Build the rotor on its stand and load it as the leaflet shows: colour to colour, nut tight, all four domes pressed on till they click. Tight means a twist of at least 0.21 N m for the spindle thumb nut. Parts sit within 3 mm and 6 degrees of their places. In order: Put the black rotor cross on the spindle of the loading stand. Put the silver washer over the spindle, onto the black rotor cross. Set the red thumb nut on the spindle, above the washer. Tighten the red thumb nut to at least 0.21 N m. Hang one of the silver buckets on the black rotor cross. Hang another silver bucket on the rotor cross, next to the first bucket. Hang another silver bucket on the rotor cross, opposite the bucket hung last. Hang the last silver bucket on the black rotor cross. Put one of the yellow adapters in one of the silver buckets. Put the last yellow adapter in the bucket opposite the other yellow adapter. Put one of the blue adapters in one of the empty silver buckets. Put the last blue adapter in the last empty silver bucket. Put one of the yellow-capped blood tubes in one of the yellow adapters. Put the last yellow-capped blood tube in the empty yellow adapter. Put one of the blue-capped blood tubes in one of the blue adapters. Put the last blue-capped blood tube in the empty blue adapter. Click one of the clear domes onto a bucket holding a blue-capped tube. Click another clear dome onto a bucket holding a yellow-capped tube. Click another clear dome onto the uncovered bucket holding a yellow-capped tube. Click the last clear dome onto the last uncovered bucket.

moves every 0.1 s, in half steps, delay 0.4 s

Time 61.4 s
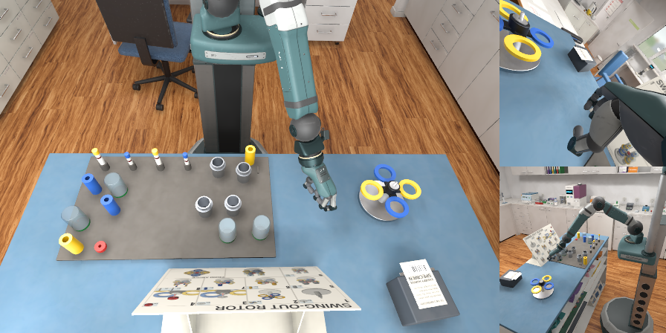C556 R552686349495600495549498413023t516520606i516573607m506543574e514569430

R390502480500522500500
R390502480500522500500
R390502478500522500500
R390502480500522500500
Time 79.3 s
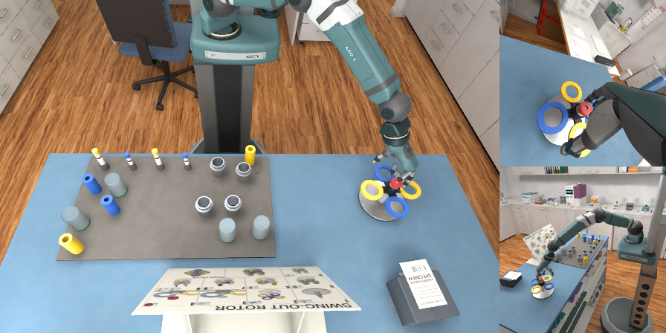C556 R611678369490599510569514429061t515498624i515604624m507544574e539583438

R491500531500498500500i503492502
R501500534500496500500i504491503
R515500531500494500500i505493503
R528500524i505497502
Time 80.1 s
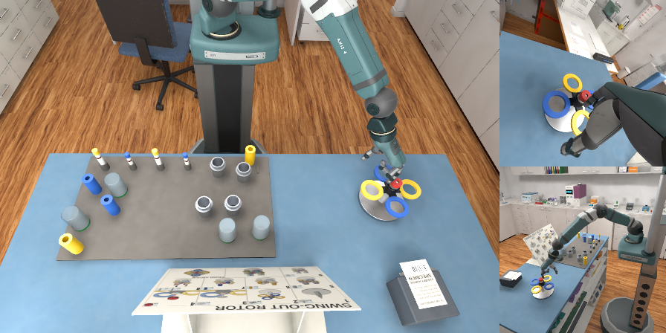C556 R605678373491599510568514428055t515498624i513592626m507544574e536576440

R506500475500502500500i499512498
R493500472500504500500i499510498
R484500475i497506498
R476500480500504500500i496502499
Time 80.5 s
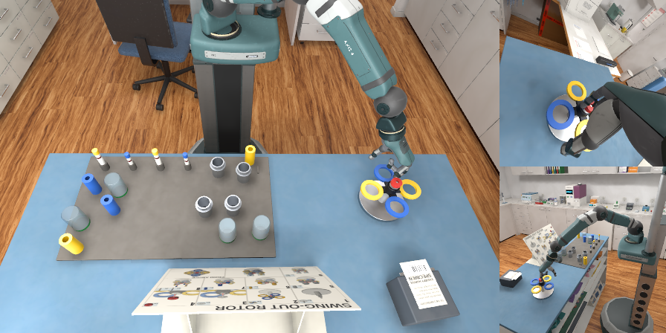C556 R611678373490599510570514430053t515498624i518587627m507544574e539580440

R475500488500506498500i497498500
R474500498i497494501
R477500510i498493502
R482500522i499492502
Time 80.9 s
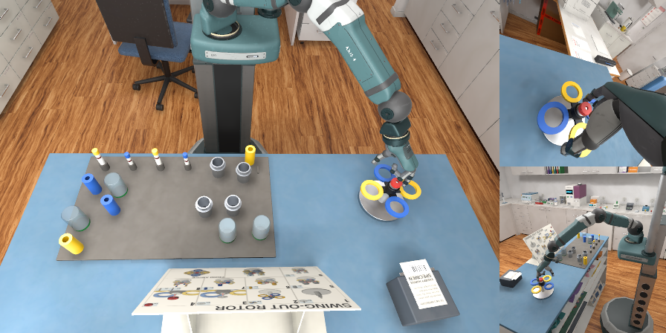C556 R612678369490599510569514429061t515498624i519602624m507544574e539583438

R491500531500498502500i501490503
R501500534500494502500i503489503
R515500531i505491503
R528502524500494502500
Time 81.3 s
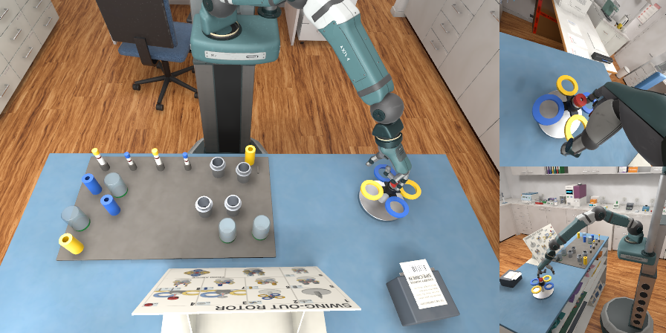C556 R606678368491599510567513427061t515498624i513604623m507544574e536580438

R535502511500494500500i504500500
R532500495500496500500i502504499
R523498484i501507499
R514500479500500500500i500509499
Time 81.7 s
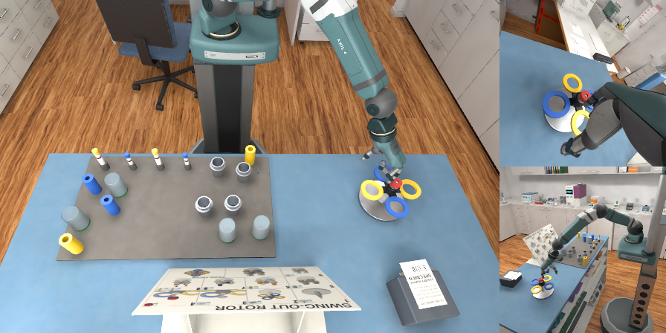C556 R605678373491599510568514428055t515498624i513591626m507544574e536576440

R506500475500502500500i499511498
R494500474500504498500i499510498
R488500477500504498500i496507498
Ri496503499
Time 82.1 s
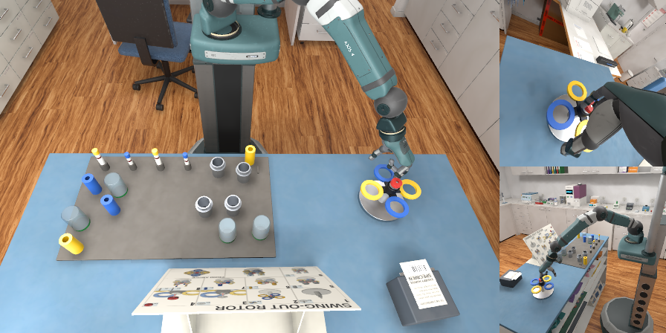C556 R612678373490599510570514430053t515498624i518587627m507544574e539580440

R493500495500502500500i497499500
Ri497497500
Ri498495501
R491498495i498494501
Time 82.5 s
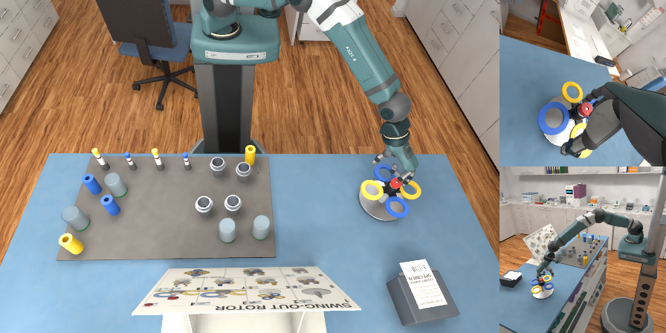C556 R612679369490599510569514429060t515498624i518601625m507544574e539583438

R481498490500504500500i498493502
R475500492i498492502
R474500500i499491502
R477500512i501492502
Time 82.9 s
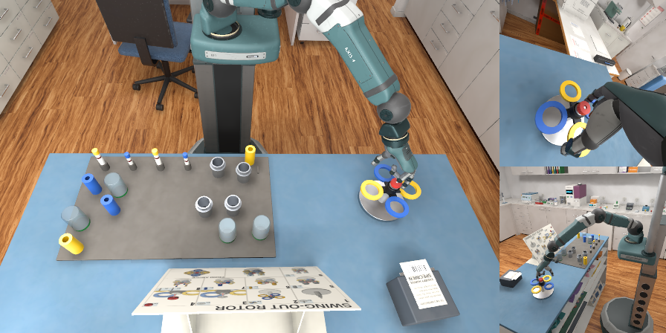C556 R612679368490599510569514429060t515498624i515602624m507544574e539583438

R482500524i502492501
R491500531i503493501
R501500534500496500500i504494501
R515500529500494502500i504498501
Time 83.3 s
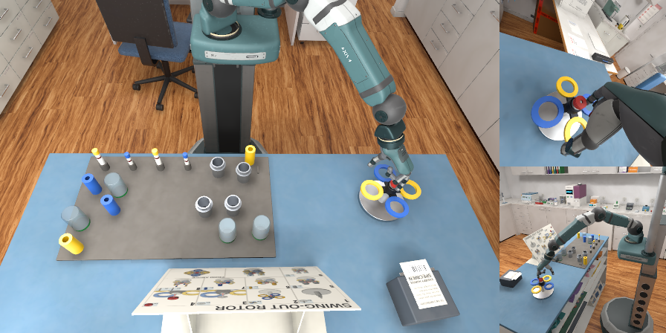C556 R608679367491599510568514428059t515498624i512600625m507544574e537581437

R524500520500494502500i503502500
R529502505500496500500i502504500
R530502493i501506499
R525500484i500509499
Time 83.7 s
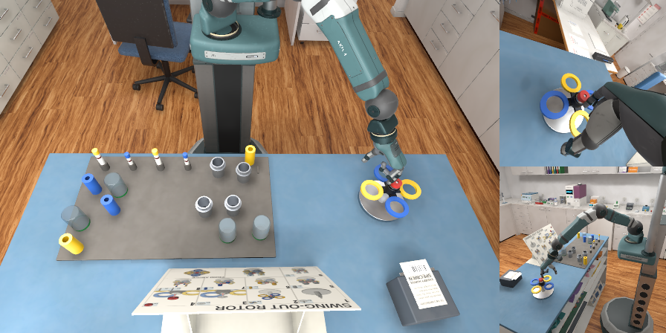C556 R605678372491599510568513428055t515498624i513590626m507544574e536576440

R516500478i499512498
R506500475500502500500i498512498
R493500472500504500500i498510498
R484500473500506500500
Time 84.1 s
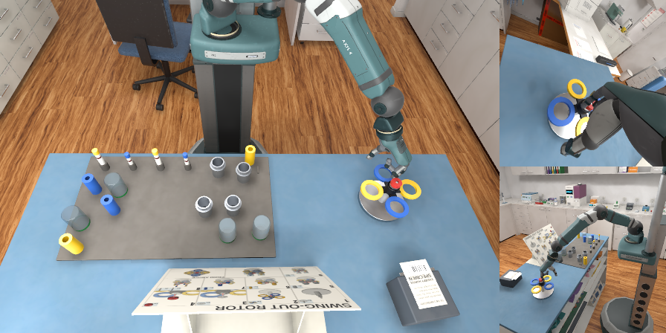C556 R610679374490599510570514430053t515498624i517586627m507544574e538579440

R476500482i497501500
R475500490500504500500i497498500
R476500500i497495501
R477500510i499494501
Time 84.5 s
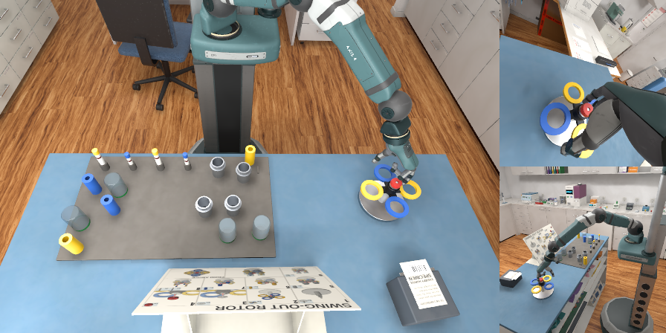C556 R612679370490599510570514430060t515498624i518600625m507544574e539583438

R482498522i500493502
R491500531500498500500i502492502
R501500534500496500500i503491502
R515500529500494500500i505493502
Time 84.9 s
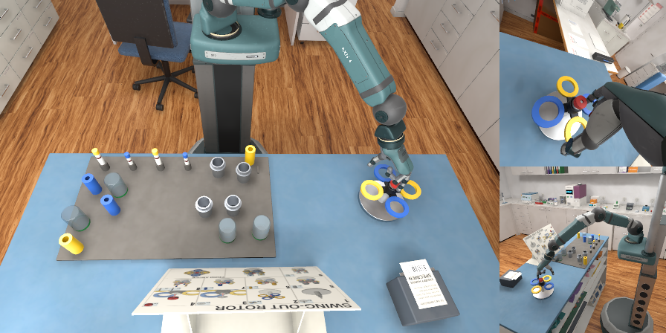C556 R608679367490599510568514428061t515498624i514603624m507544574e537581437

R528500522
R535502511500494500500i505501501
R534500497i503505500
R529500485i502508499
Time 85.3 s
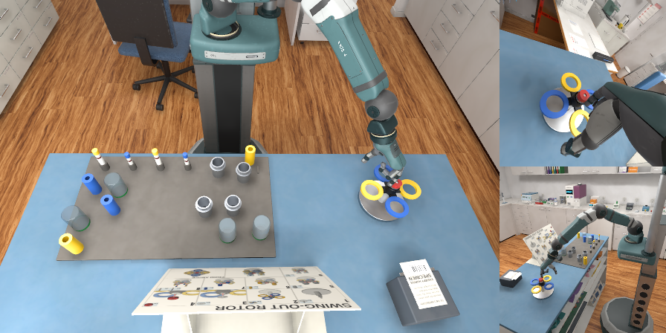C556 R604679371491599510568514428057t515498624i511596625m507544574e536576439

R518500478500500500500i500511498
R506500475500502500500i499512498
R495498472i499510498
R490498477500504498500i498507498
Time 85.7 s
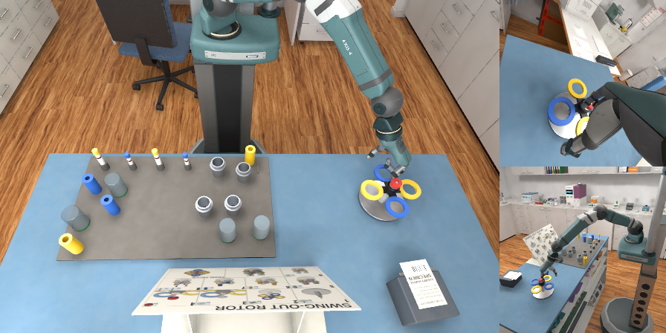C556 R610679374490599510570514430053t515498624i517586627m507544574e538579440

R491500487i497502499
Ri497499500
R498500498500500500500i497496501
Ri497495501
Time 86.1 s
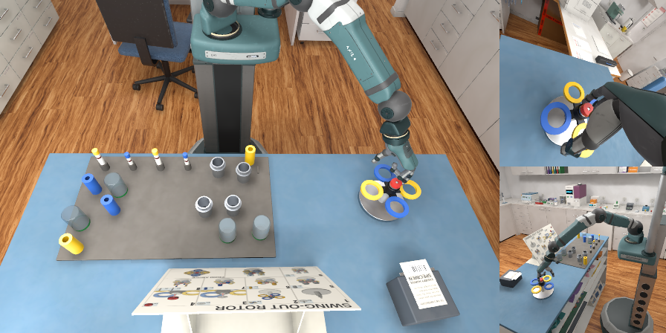C556 R612679370490599510570514430059t515498624i519599625m507544574e539583438

R494500497i497494501
R483500493500502500500i498493501
R480498496i499492501
R476498502500502500500i500491502
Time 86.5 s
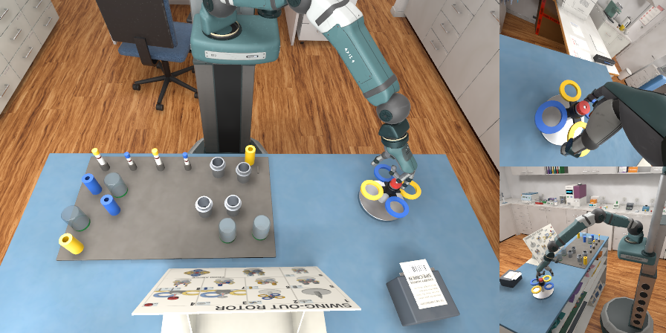C556 R611679368490599510569514429061t515498624i516603624m507544574e539583438

R477500512i501491502
R480500524
R491500531i503491502
R503500534500496500500
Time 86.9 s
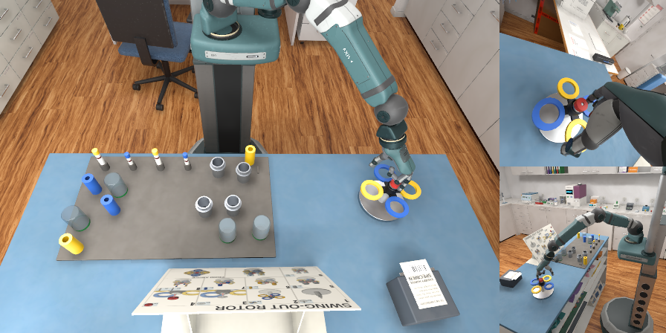C556 R609679367490599510568514428060t515498624i513601624m507544574e538582437

R515500529500494502500i504496501
R524500520500494502500i503501501
R529500507500496500500i502503500
R530500493i501505500
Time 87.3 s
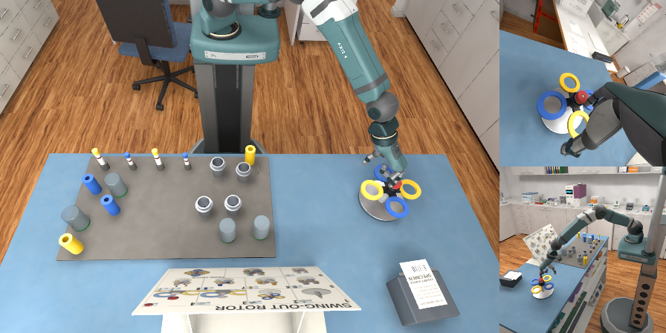C556 R605679370491599510567513427056t515498624i512594625m507544574e536577439

R525500484i501508499
R518500478i499512498
R506502475500502500500i499513497
R493500472500504500500i498512497
